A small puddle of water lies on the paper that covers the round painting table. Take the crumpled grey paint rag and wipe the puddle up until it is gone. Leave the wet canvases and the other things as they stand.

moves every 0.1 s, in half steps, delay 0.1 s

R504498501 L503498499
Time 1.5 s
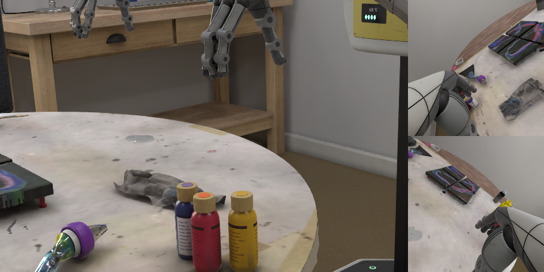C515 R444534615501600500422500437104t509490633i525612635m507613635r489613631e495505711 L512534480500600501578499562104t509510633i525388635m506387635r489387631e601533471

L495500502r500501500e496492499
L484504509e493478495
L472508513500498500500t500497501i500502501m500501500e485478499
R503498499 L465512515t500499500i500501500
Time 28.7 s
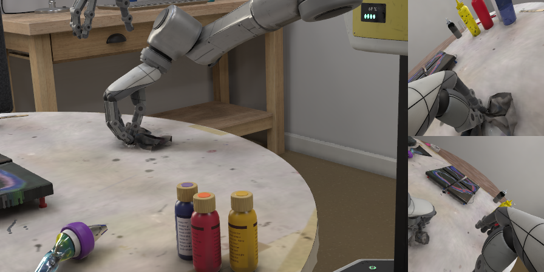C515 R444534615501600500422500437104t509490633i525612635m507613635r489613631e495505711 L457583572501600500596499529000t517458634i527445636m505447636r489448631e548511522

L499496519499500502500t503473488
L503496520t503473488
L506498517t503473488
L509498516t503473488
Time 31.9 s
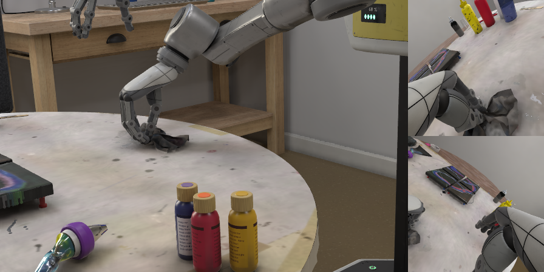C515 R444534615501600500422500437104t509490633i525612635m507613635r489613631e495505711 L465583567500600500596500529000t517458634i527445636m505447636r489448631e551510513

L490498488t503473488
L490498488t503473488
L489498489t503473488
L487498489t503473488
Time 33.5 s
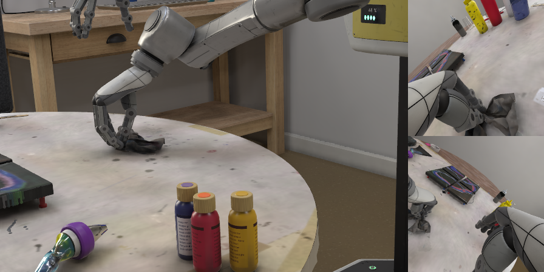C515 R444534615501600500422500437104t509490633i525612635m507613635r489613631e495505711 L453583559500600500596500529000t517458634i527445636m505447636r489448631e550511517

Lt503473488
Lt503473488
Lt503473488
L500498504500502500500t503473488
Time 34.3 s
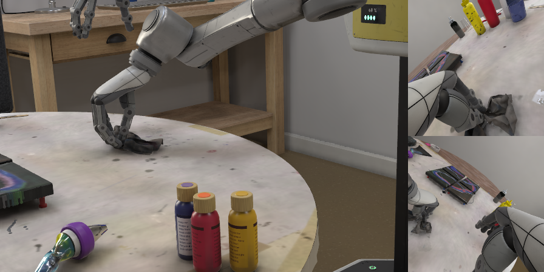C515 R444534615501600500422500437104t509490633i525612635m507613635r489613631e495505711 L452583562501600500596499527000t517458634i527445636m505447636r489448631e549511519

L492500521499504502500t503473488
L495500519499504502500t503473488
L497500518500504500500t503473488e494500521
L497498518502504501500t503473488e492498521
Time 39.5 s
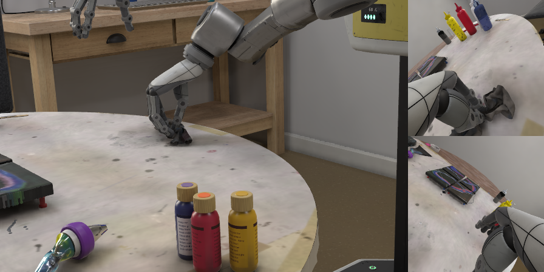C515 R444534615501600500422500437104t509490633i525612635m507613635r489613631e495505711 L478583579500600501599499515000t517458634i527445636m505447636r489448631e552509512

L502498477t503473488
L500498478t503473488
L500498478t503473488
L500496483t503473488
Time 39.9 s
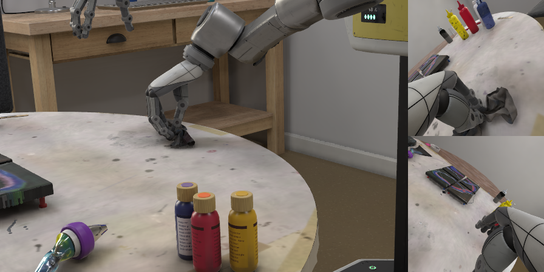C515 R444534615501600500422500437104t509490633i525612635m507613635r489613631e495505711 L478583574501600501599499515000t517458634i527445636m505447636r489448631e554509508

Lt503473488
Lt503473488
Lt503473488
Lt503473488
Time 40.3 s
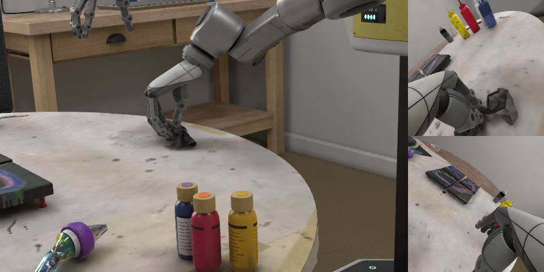C515 R444534615501600500422500437104t509490633i525612635m507613635r489613631e495505711 L477583573501600501599499515000t517458634i527445636m505447636r489448631e555509507

L500498494t503473488
L499498485t503473488
L497500480t503473488
L495500479t503473488
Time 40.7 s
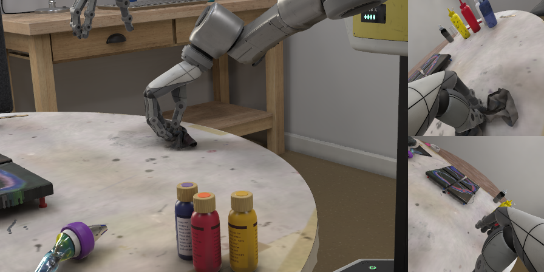C515 R444534615501600500422500437104t509490633i525612635m507613635r489613631e495505711 L477583571501600501599499515000t517458634i527445636m505447636r489448631e555509506

L492498480t503473488
L490498481t503473488e501494498
L489500483t503473488
L489500485499500502500t503473488
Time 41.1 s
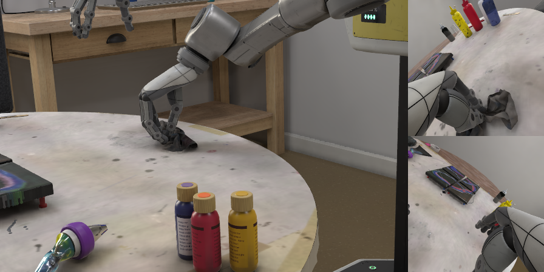C515 R444534615501600500422500437104t509490633i525612635m507613635r489613631e495505711 L475583567501600501599499515000t517458634i527445636m505447636r489448631e556508505

L488500487t503473488
L485500488t503473489i494517493
L482500491t503473489
L481498493t503473488
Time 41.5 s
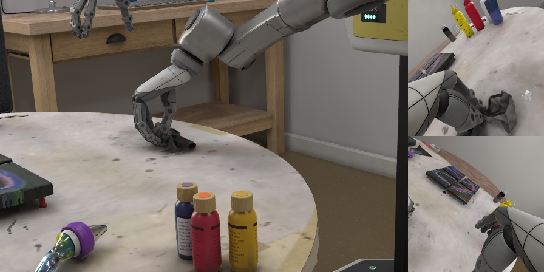C515 R444534615501600500422500437104t509490633i525612635m507613635r489613631e495505711 L471583564500600500599500515000t517458635i529447635m505447636r489448631e556508505

L481498495t503473488i492513494
L481498495t503473488
L480496497t503473488
L480496501t503474488i493516493
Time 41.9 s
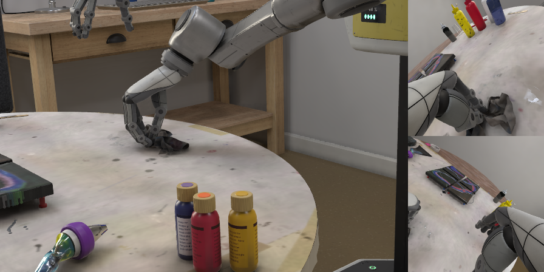C515 R444534615501600500422500437104t509490633i525612635m507613635r489613631e495505711 L467583563500600500599500515000t517457634i528445636m505447636r489448631e555509507

L479496505t503474489
L481496506t503474489
L483496504t503474488
L483498506t503474488e486498525
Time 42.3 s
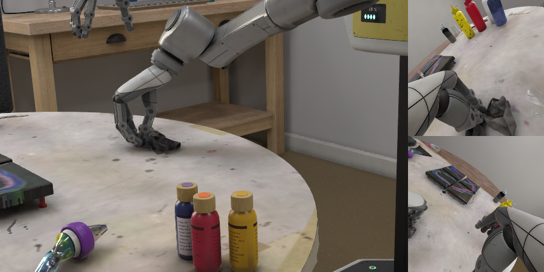C515 R444534615501600500422500437104t509490633i525612635m507613635r489613631e495505711 L462583564500600500599500515000t517457634i526444636m505447636r489448631e553509510

L483500511t503474488
L483498511t503474488
L487496512t503474489
L486496514t503474489
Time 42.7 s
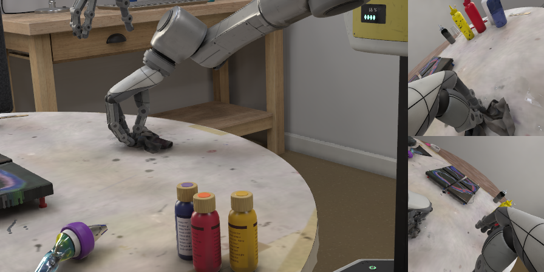C515 R444534615501600500422500437104t509490633i525612635m507613635r489613631e495505711 L458583566500600501599500515000t517457634i526445636m505447636r489448631e551509514

L488496515t503474489
L492498516t503474489
L493498514t503474488
L495500519t503474488
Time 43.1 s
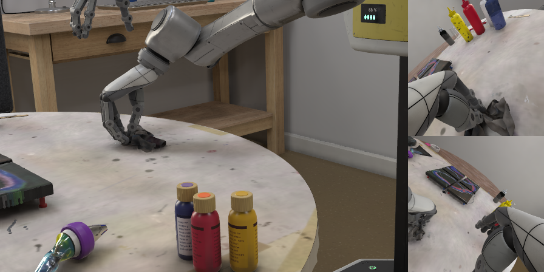C515 R444534615501600500422500437104t509490633i525612635m507613635r489613631e495505711 L456583569500600500599500515000t517457634i526444636m505447636r489448631e549509518

L495500519t503474488
L497498520t503474489
L497498520t503474489
L499498521t503474489
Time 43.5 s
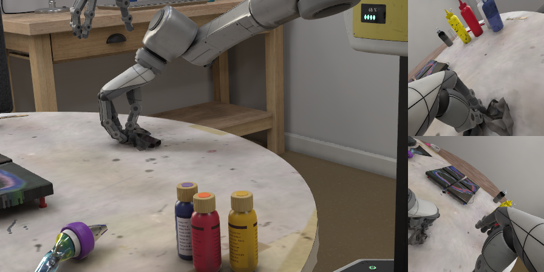C515 R444534615501600500422500437104t509490633i525612635m507613635r489613631e495505711 L454583573500600501599500515000t517457634i526445636m505447636r489448631e548510522

L500498522t503474489
L502498522t503474488
L502498522t503474488
L505498521t503474489
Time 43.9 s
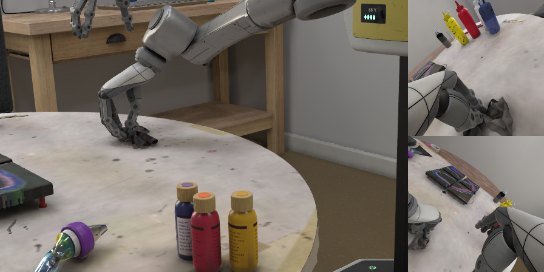C515 R444534615501600500422500437104t509490633i525612635m507613635r489613631e495505711 L454583578500600500599500515000t517457634i526445636m505447636r489448631e547511526

L508496520t503474489e494498517
L510496519t503474489e494494515
L513496518t503474488
L516498514t503474488
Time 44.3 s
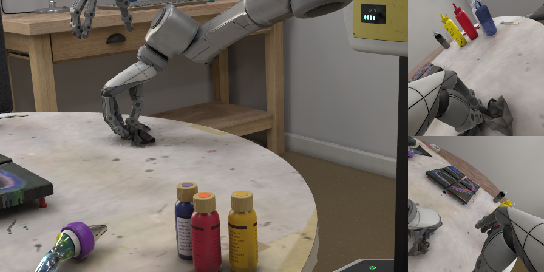C515 R444534615501600500422500437104t509490633i525612635m507613635r489613631e495505711 L455583582500600500599500515000t517457634i526444636m505447636r489448631e546510528

L520500510t503474488
L521498508t503474489
L523496507t503474489
L525498507t503474489
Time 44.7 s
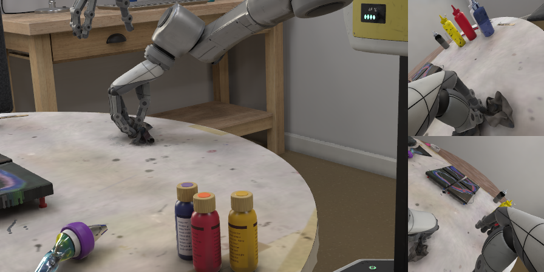C515 R444534615501600500422500437104t509490633i525612635m507613635r489613631e495505711 L458583584500600500599500515000t517457634i526445636m505447636r489448631e546510528

L525498503t503474489
L524498498t503474488
L523498496t503474488
L525498496t503474488
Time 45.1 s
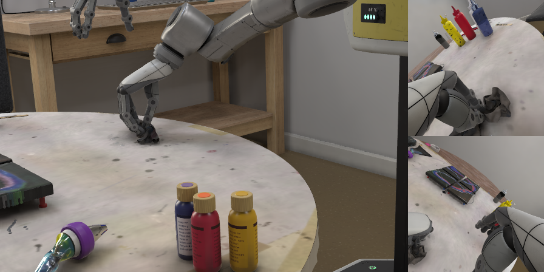C515 R444534615501600500422500437104t509490633i525612635m507613635r489613631e495505711 L463583585500600500599500515000t517457634i526444636m505447636r489448631e547510525

L526500495t503474489
L526500493t503474489
L524500492t503474489
L521500489t503474489e506494485
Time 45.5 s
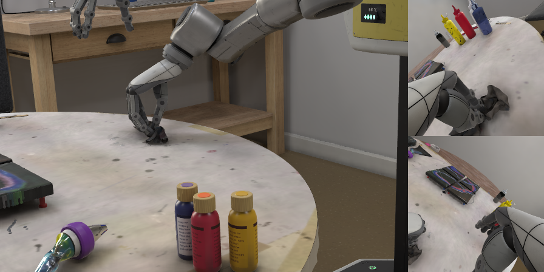C515 R444534615501600500422500437104t509490633i525612635m507613635r489613631e495505711 L467583584500600500599500515000t517457634i526444636m505447636r489448631e548510521

L519500484t503474488
L517500483t503474488
L515500482t503474489
L512498479t503474489
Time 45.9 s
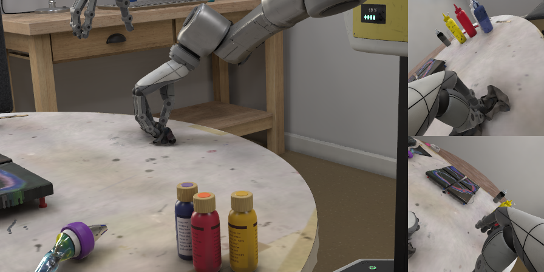C515 R444534615501600500422500437104t509490633i525612635m507613635r489613631e495505711 L471583581500600500599500515000t517457634i526444636m505447636r489448631e550509517

L510498478t503474489
L507496477t503474489
L504496478t503474488
L503498480t503474488
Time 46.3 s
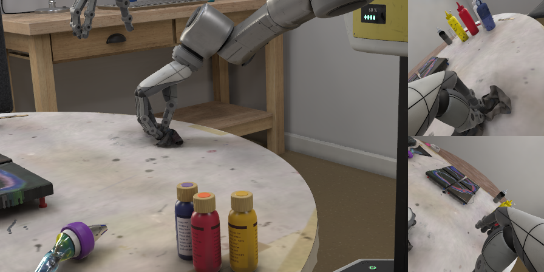C515 R444534615501600500422500437104t509490633i525612635m507613635r489613631e495505711 L472583576500600500599500515000t517457634i526444636m505447636r489448631e552509513

L503498486t503474488
Lt503474489
Lt503474489
Lt503474489
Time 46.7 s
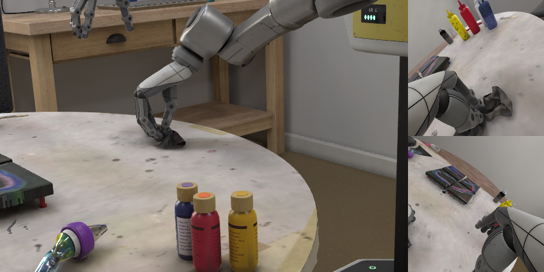C515 R444534615501600500422500437104t509490633i525612635m507613635r489613631e495505711 L472583574500600501599500515000t517457634i526444636m505447636r489448631e553509511

Lt503474489
L502498494t503474489
L501498485t503474488
L499498480t503474488
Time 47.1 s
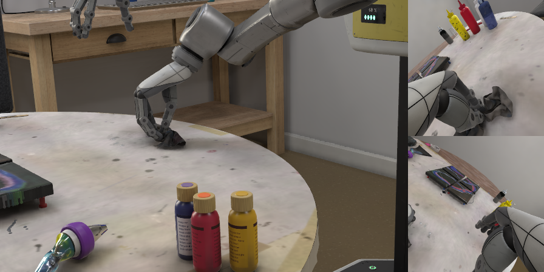C515 R444534615501600500422500437104t509490633i525612635m507613635r489613631e495505711 L472583573500600500599500515000t517457634i526444636m505447636r489448631e553509511

L497498480t503474488
L492496480t503474489
L490496481t503474489e501494498
L489496483t503474489e500494500
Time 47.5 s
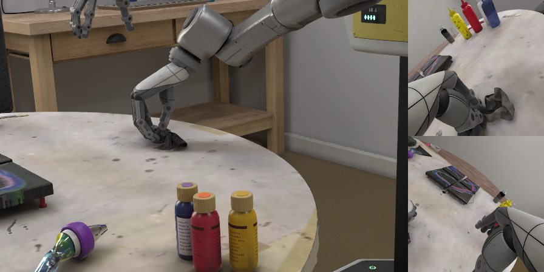C515 R444534615501600500422500437104t509490633i525612635m507613635r489613631e495505711 L470583569500600501599500515000t517457634i526444636m505447636r489448631e554508509

L487496482t503474489e496496505
L487498484t503474489
L487498484t503474488
L488500487t503474488
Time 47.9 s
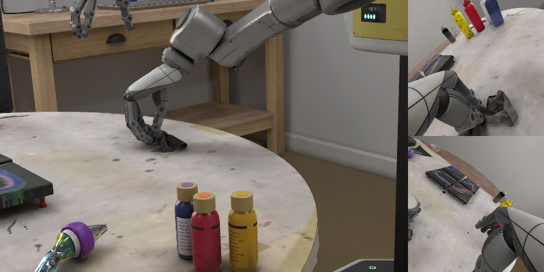C515 R444534615501600500422500437104t509490633i525612635m507613635r489613631e495505711 L467583566500600500599500515000t517457634i526444636m505447636r489448631e554507508

L488500487t503474488
L491500490t503474489
Lt503474489
Lt503474489
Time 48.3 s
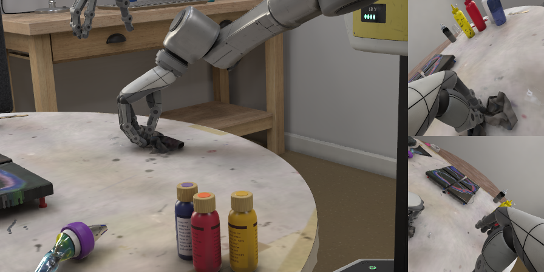C515 R444534615501600500422500437104t509490633i525612635m507613635r489613631e495505711 L465583563500600500599500515000t517457634i526445636m505447636r489448631e554508509

Lt503474489
L503498499t503474489
L502498494t503474489
L498496489t503474488
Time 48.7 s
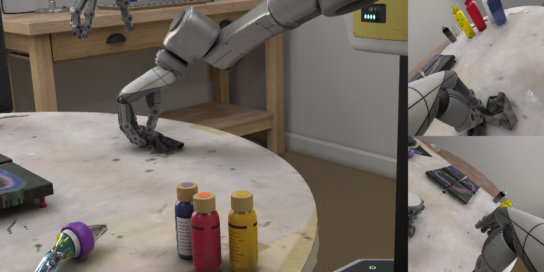C515 R444534615501600500422500437104t509490633i525612635m507613635r489613631e495505711 L465583563500600500599500515000t517457634i526444636m505447636r489448631e554508509

L497496486t503474488
L497496486t503474489
L497498486t503474489
L497498484t503474489
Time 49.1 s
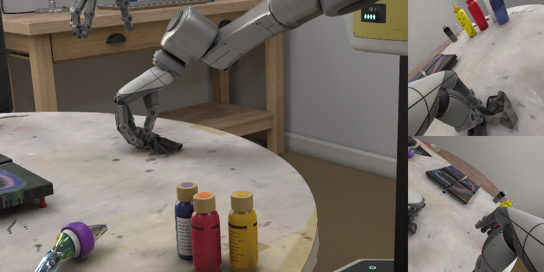C515 R444534615501600500422500437104t509490633i525612635m507613635r489613631e495505711 L463583561500600500599500515000t517457634i526444636m505447636r489448631e554508508

L497498484t503474489
L495498485t503474488
L492498486t503474488
L490498488t503474488
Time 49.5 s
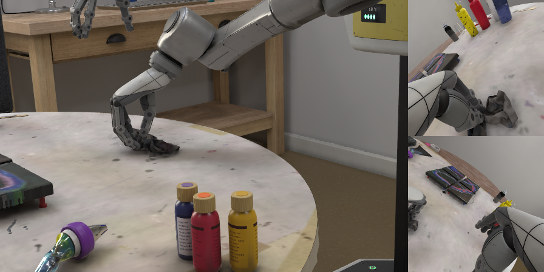C515 R444534615501600500422500437104t509490633i525612635m507613635r489613631e495505711 L462583557500600500599500515000t517457634i526444636m505447636r489448631e555508507

L488498491t503474489
L488498493t503474489
L487498495t503474489
L486498497t503474489
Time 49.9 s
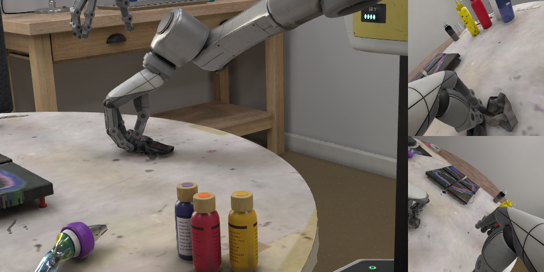C515 R444534615501600500422500437104t509490633i525612635m507613635r489613631e495505711 L459583556500600501599500515000t517457634i526444636m505447636r489448631e554508508

L485498499t503474489
L487498501t503474489
L488496504t503474488e488496521
L487496506t503474488
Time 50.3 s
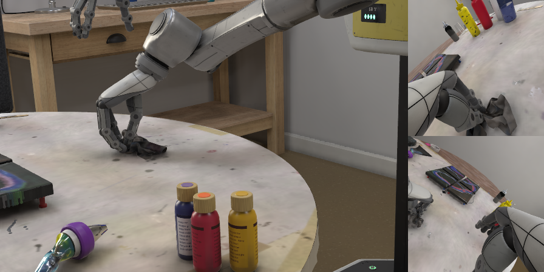C515 R444534615501600500422500437104t509490633i525612635m507613635r489613631e495505711 L456583556500600501599500515000t517457634i526444636m505447636r489448631e553509510

L487496506t503474489
L489498507t503474489
L490498509t503474489
L491498512t503474489
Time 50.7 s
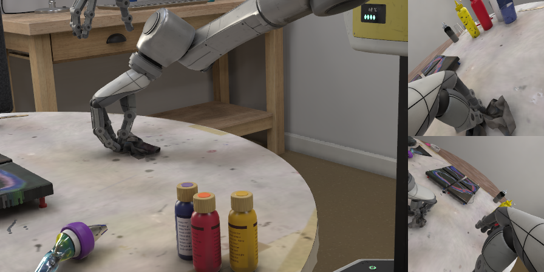C515 R444534615501600500422500437104t509490633i525612635m507613635r489613631e495505711 L453583557500600501599500515000t517457634i526444636m505447636r489448631e551508514

L494498511t503474488
L494498511t503474488
L493498512t503474489
L494498515t503474489
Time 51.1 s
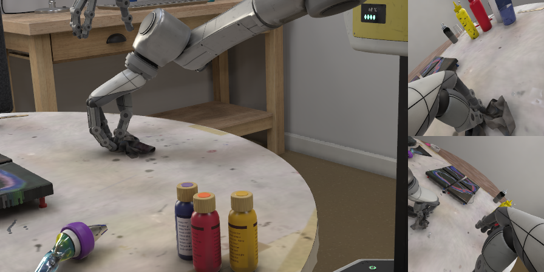C515 R444534615501600500422500437104t509490633i525612635m507613635r489613631e495505711 L451583559500600501599500515000t517457634i526444636m505447636r489448631e550509517

L496496516t503474489
L498496516t503474489
L498498516t503474488
L497498514t503474488
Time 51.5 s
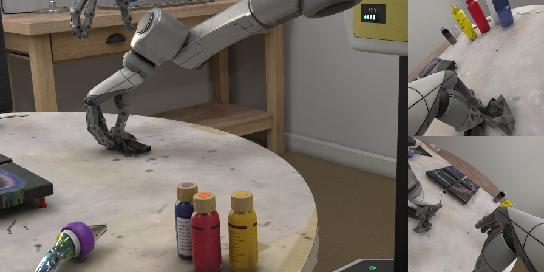C515 R444534615501600500422500437104t509490633i525612635m507613635r489613631e495505711 L449583563500600500599500515000t517457634i526444636m505447636r489448631e549509520

L497496514t503474489
L497496514t503474489
L499498515t503474489
L499498515t503474489
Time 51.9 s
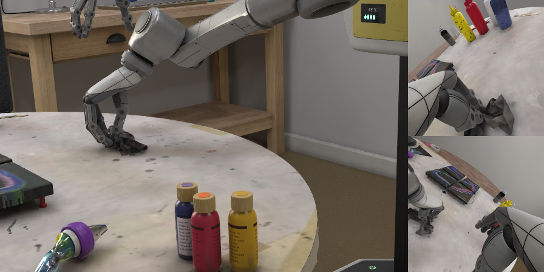C515 R444534615501600500422500437104t509490633i525612635m507613635r489613631e495505711 L448583566500600501599500515000t517457634i526444636m505447636r489448631e548510523

L499498515t503474488
L498498516t503474488
L500498517t503474488
L501496515t503474489
